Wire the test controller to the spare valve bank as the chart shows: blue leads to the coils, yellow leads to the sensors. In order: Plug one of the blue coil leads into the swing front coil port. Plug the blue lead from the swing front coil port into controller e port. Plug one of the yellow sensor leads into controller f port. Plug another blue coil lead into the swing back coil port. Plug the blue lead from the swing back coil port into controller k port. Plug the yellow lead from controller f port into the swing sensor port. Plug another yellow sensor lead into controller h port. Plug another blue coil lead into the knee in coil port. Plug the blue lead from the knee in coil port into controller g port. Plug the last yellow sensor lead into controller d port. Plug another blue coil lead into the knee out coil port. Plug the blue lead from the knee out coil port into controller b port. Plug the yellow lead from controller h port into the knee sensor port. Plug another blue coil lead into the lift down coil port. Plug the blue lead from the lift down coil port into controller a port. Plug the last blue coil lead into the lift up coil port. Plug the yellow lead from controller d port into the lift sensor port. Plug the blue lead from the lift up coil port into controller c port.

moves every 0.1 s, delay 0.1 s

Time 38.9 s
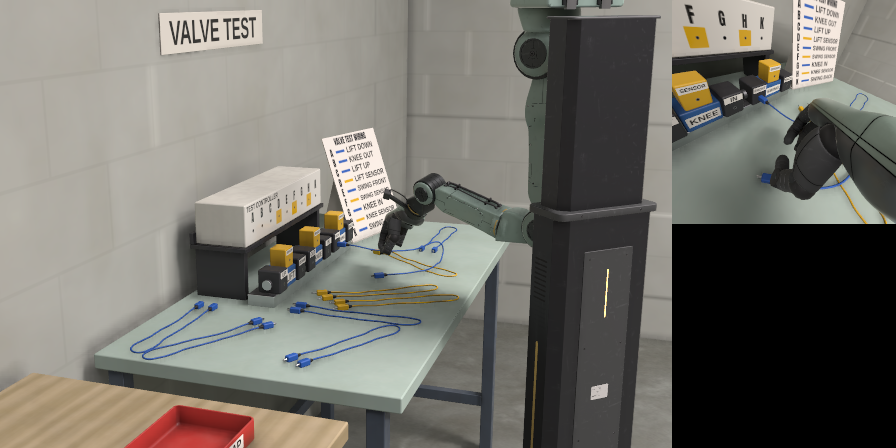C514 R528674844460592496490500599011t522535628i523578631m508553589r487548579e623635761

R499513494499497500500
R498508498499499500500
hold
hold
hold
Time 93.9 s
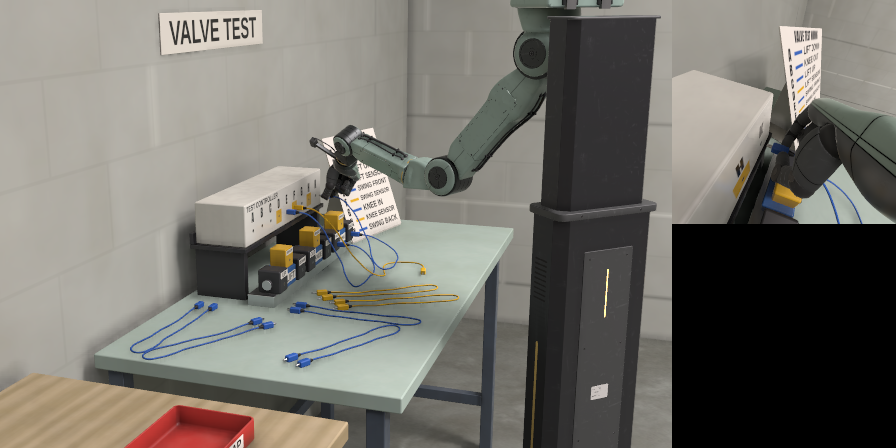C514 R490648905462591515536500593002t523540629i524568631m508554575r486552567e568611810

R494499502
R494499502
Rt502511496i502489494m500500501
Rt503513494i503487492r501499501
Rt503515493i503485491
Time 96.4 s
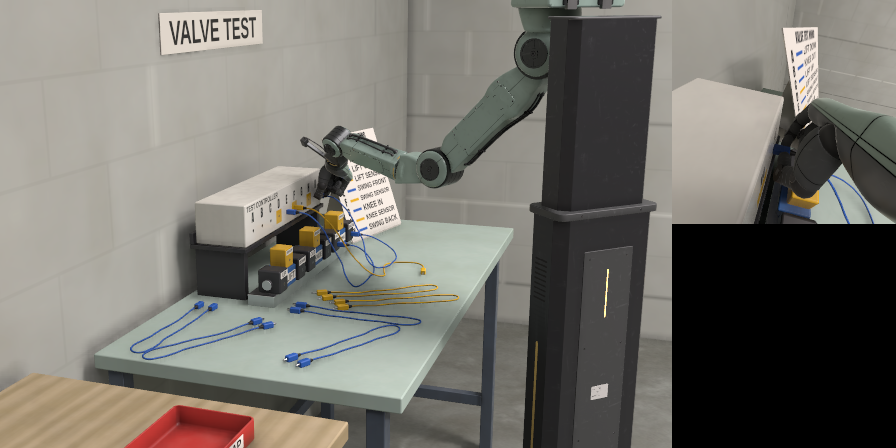C514 R485648907461590519544500590001t521541628i525569632m508554576r487551568e563607812

R492500500
hold
hold
R497500500t503509496i501489494
R501500500t500501500i500499500
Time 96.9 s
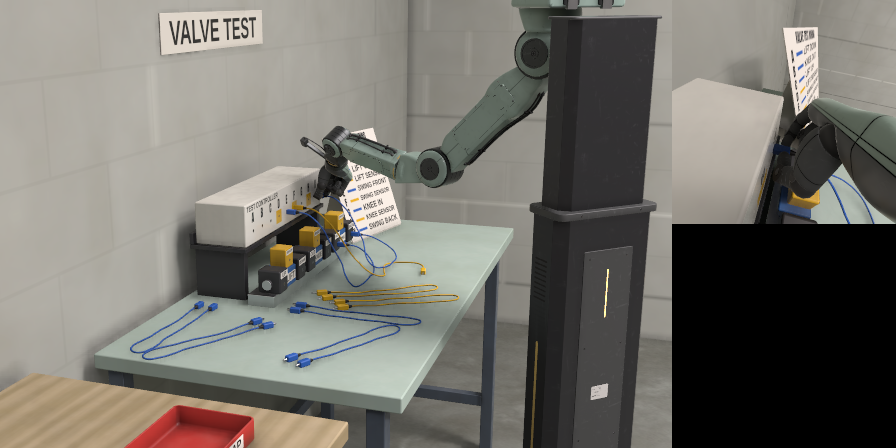C514 R485649907461590519544500590001t522541628i525569632m508554576r487551568e562607812

R502501500t500499500i500501500
R502500499500500500500
R502498499t500499500i500501500
R504496499t500499500
R506491497t500495500i500505499m500500501r500500501
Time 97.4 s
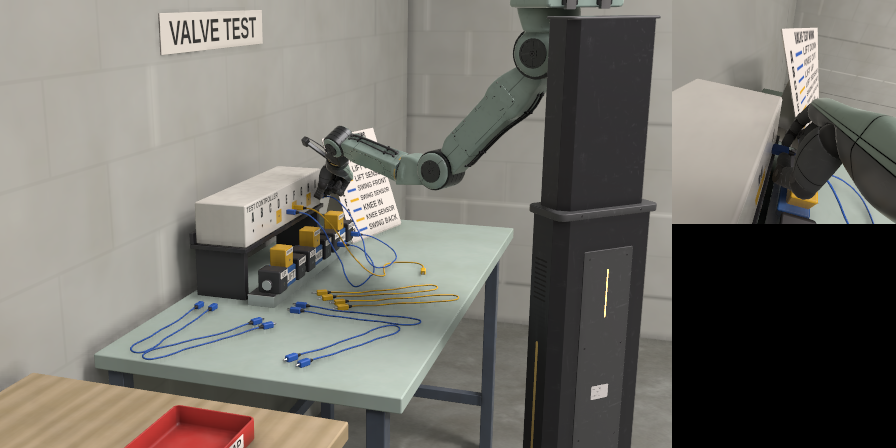C514 R485648907460590519544500590004t521539628i524571632m508554576r487551568e564608811

R507487494t501494500i500506499m500499506r500498506
R508485493t501497500i499504499m500498509r500499506
R509486492t500501500m500498509r500499507
R508490494t500503500m500500507r500499506
R507495496r500499505
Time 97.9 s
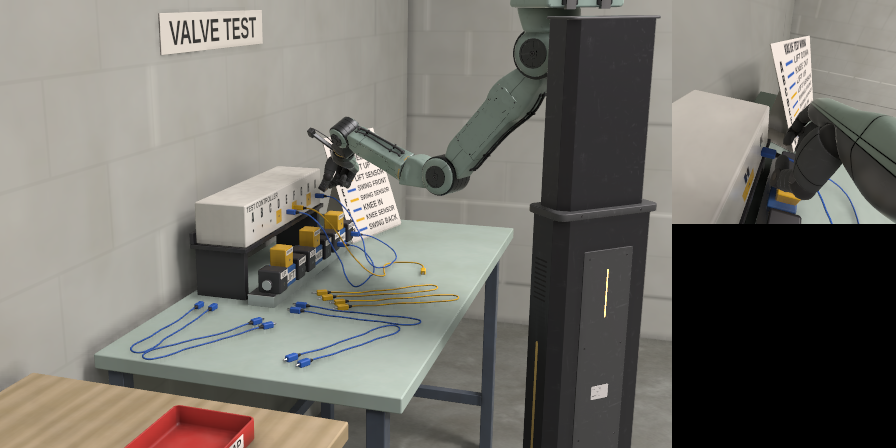C514 R490641903460590520544500590009t522536628i524576631m508552586r487550575e566611809

R504498498m500501503r500499503
hold
R500499500
hold
hold
hold
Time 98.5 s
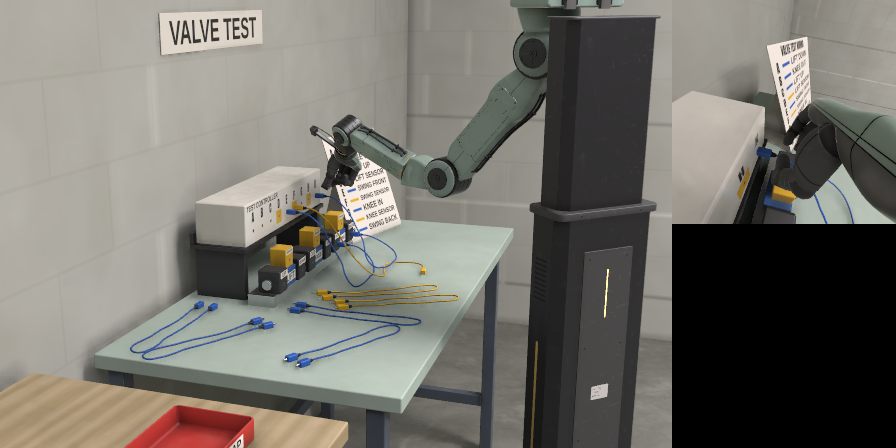C514 R491640903460590519544500590008t522537628i524576631m508553590r487548579e568613808

R506495497500498500500t500498500i500502499
R514492494500495500500
R523498489500487499500i500501500
R530508484499479499500
R533517481499474500500
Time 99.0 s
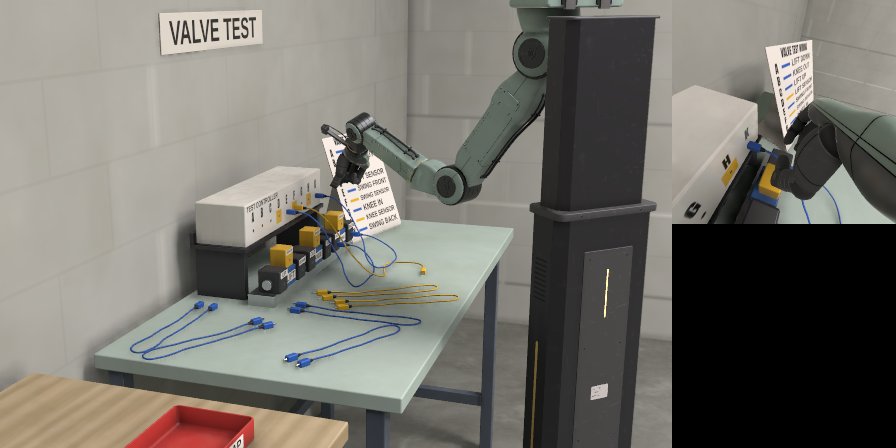C514 R499639898459590513530500595011t522536628i524578630m508553590r487548579e574617806

R533523480500472500500
R532526480500472499500
R531526481500473499500
R532525481500473500500
R533524481499473500500
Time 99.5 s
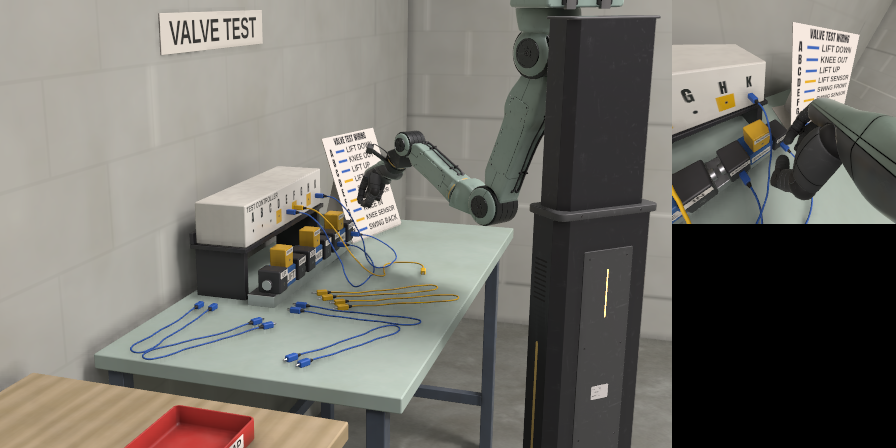C514 R516652886459591491479500598011t522535628i524577630m508553590r487548579e595628796

R533523481499473500500
R534522481500473500500
R535521481499472500500
R536520480499471500500
R536518481499471500500
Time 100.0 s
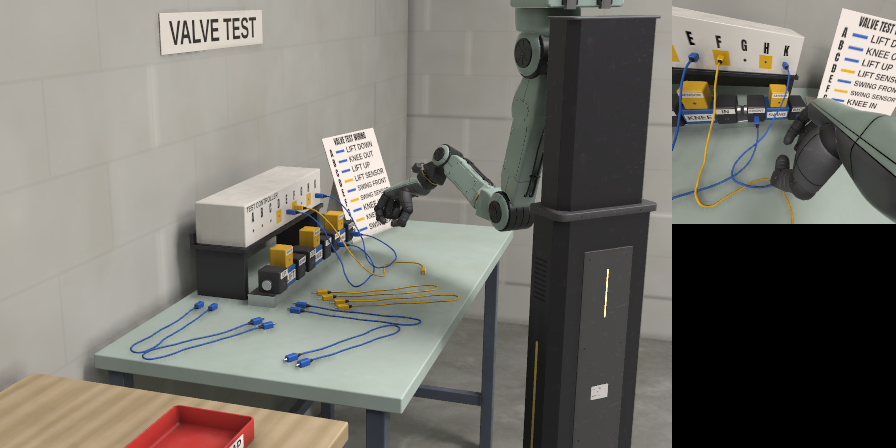C514 R536664874469591472432499573011t522535628i524577630m508553590r487548579e606631792

R536518481499471499500
R535518480499471499500
R533519479499472499500
R528521481499476499500
R521521483498481499500
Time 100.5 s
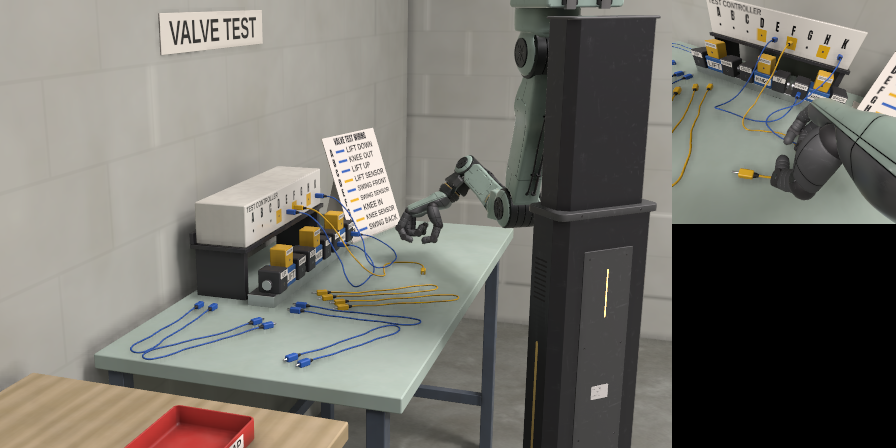C514 R555674862487591461404499529011t522535628i524577630m508553590r487548579e610631796

R513519486498487499500
R506516490499494499500
R502510494
hold
hold
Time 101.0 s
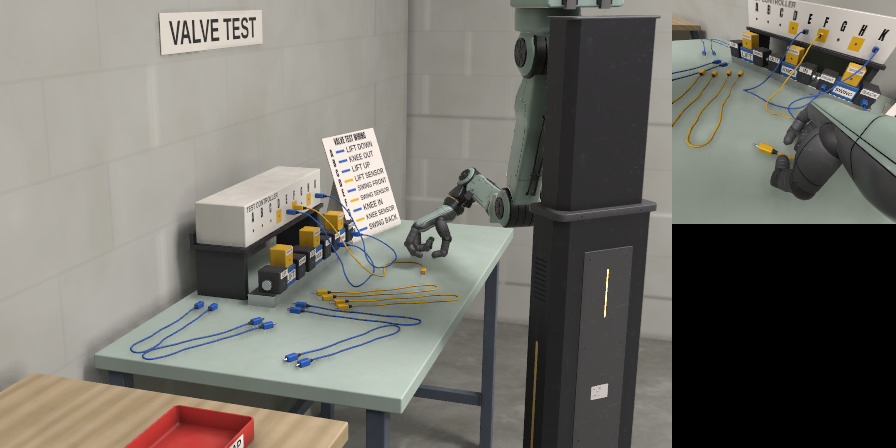C514 R560682856494591459401500513011t522535628i524577630m508553590r487548579e611630797

hold
hold
R497502495500499500500
R494506489500498500500
R493509486500498500500
R493511486
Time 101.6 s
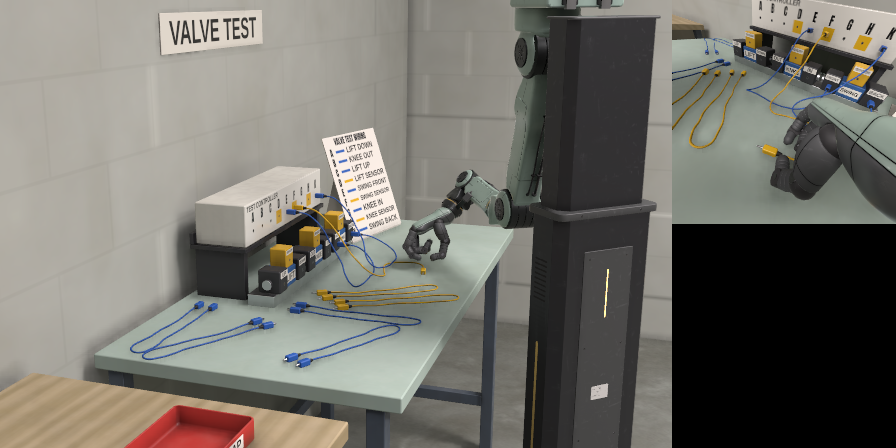C514 R559684854495591458401500511011t522535628i524577630m508553590r487548579e610631795

R495512489499499500500
R498513494
R499512498
R500510499
R500506500
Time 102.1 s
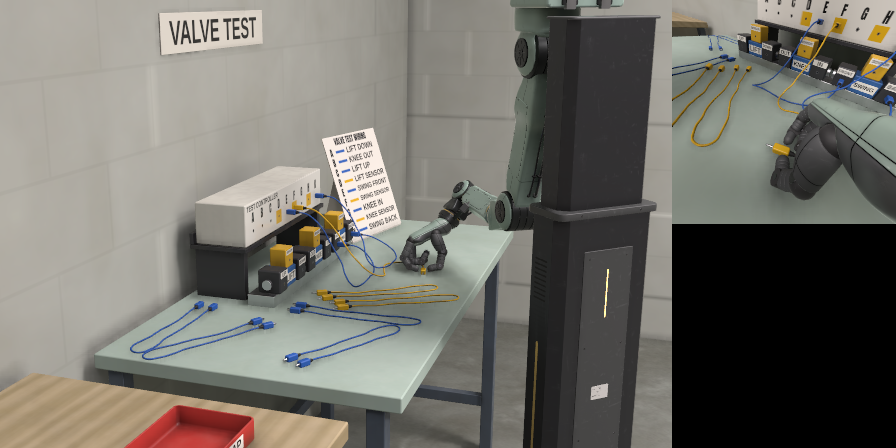C514 R557690849496590457400500510011t522535628i524577630m508553590r487548579e610632792

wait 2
Rt499499501
hold
Ri499501501
Rt499499502
hold
Rt499501501i500499500
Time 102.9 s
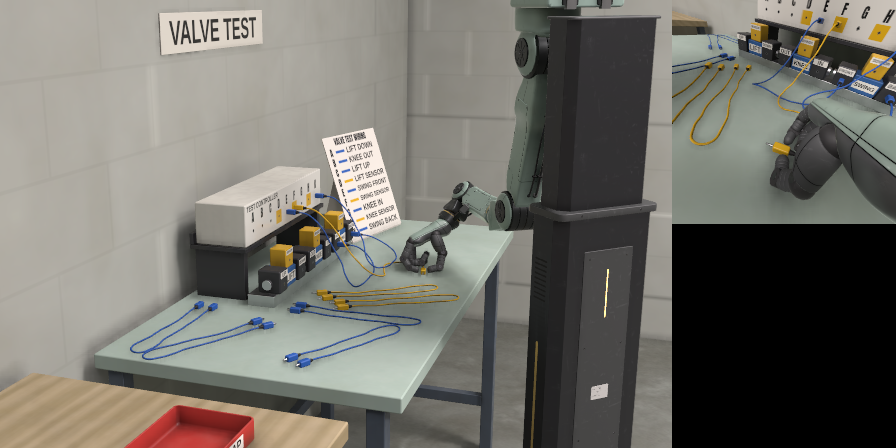C514 R557691850496591458400500510010t523536628i523577630m508553590r487548579e610632793

Rt499504500i500495500
hold
Ri500495500
Ri500496501
Rt499502501i500496501
Ri500495501
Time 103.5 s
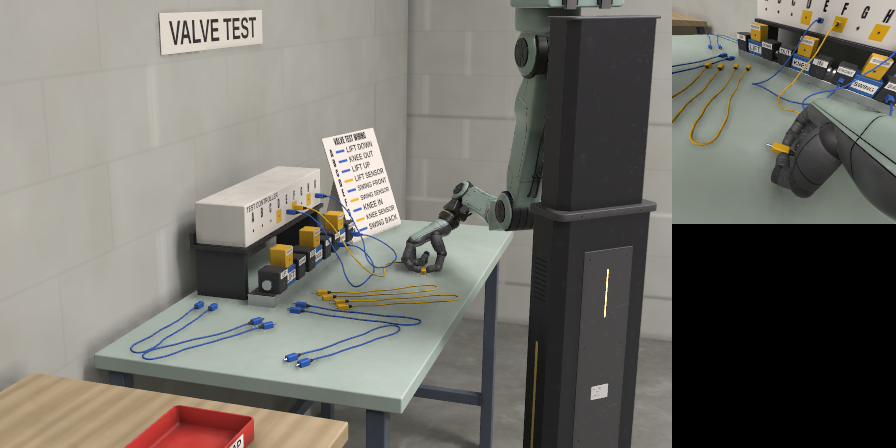C514 R557691850496591458401500510003t523539628i524571631m508553590r487548579e610632793

Rt500501499i501497498m500500499
R500503499t501508495i502491494m500500496r500500497
Rt501515492i503486491r500500496
Rt502516492i503485491m500500496
Rt501518492i503484491m500500496r500500497
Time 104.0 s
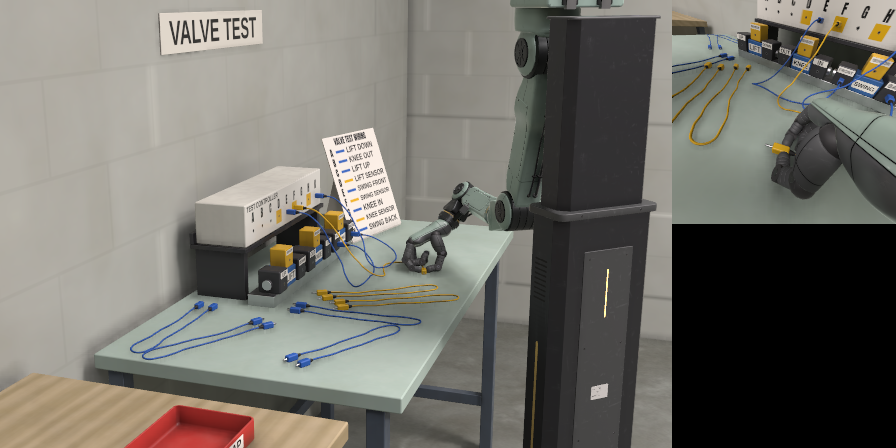C514 R557691850496591458401500510002t523540627i525569630m508553586r487548576e610632793

Rt502518492m500500496r500500497
Ri503483491m500500496r500500497
Ri503483490m500500496r500501497
Rm500500496r500501497
hold
